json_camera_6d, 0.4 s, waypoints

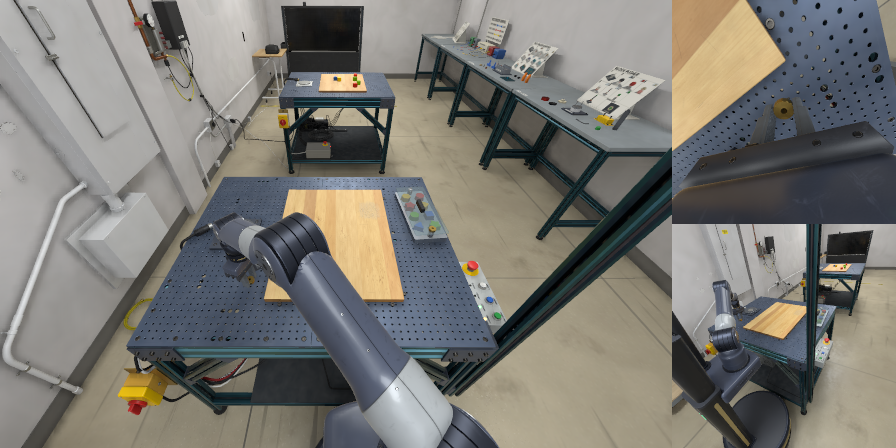R -276 176 828, -1 73 68, -33 64 -69, 27. Base. Head 0 43. Camera 776, 0 -73 -68
{"arm": {"position": [-0.276, 0.176, 0.828], "rotation": [0.942, 0.231, -0.242, -0.335, 0.638, -0.693], "gripper": 0.027}, "base": [0.000, 0.000, 0.000], "head": [0.001, 0.750]}

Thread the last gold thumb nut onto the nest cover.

{"arm": {"position": [-0.200, 0.139, 0.803], "rotation": [0.991, 0.096, -0.096, -0.136, 0.673, -0.727], "gripper": 0.000}, "base": [0.000, 0.000, 0.000], "head": [-0.008, 0.750]}
